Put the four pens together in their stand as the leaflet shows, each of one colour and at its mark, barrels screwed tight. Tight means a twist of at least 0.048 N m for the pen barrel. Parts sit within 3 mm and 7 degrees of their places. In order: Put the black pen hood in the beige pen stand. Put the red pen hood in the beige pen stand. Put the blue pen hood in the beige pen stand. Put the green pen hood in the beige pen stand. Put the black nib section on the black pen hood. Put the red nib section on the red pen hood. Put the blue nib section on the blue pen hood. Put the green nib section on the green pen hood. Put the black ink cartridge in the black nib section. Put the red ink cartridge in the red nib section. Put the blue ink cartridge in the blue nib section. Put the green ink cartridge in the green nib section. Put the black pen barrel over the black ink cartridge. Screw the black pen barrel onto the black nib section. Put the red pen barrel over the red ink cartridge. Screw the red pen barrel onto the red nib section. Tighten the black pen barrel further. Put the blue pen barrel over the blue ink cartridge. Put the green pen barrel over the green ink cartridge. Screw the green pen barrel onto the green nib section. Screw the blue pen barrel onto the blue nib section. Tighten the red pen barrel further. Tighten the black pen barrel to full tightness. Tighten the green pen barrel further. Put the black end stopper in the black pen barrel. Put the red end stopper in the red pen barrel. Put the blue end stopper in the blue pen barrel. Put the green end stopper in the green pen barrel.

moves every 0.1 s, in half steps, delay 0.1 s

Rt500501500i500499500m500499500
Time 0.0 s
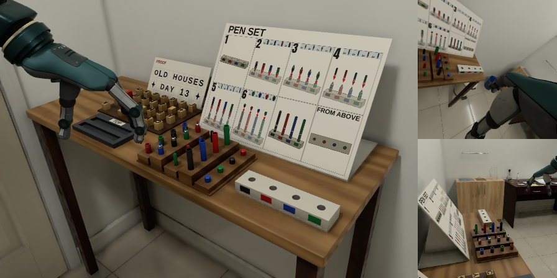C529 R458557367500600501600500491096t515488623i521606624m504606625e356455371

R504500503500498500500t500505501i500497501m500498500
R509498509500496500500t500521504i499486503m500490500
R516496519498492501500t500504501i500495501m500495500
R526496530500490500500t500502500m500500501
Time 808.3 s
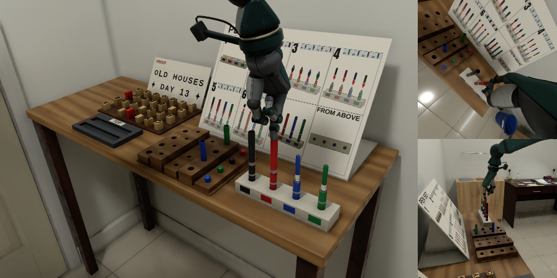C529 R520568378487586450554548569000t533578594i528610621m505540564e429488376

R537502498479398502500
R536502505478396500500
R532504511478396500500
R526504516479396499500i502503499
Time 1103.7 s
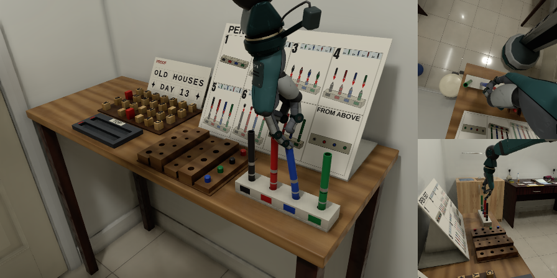C529 R538566389572565524440575473000t533578595i526604623m505540564e431491379

R516506506501502497500i503524488
R522504505501502497500i503525487
R522506505501502497500i503522488
R515510504501502497500i504519489
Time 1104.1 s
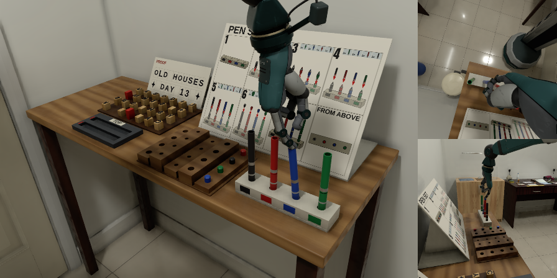C529 R542565390573564523441576473000t533578595i527613619m505540564e432493379

R508512503i504518489
hold
Ri504514492
R500514500i504513493
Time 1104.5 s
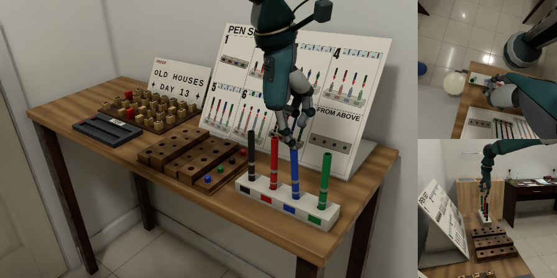C529 R543564390574564523442577474000t533578595i529619617m505540564e433495379

R500512500i504511493
R500508500i503511493
R501506502i502511494
R500502500i502510494
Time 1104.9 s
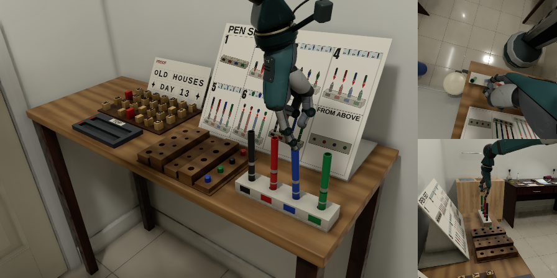C529 R543564390574563523442577474000t533578595i530618618m505540564e433495379

R498498501499496498500i502506497
R495496507495478498500i500501499
R488494512488456499500i501500499
R480496514482430500500i500499500
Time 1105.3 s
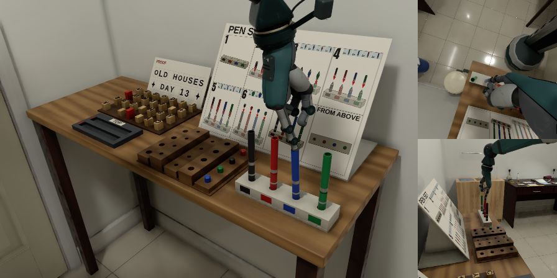C529 R542563391570564532447576463000t533578595i530620617m505540564e432493379

R474500515477410498500i500500499
R466504512474398497500i499494503
R460506509474396497500i498491504
R457506503475398499500
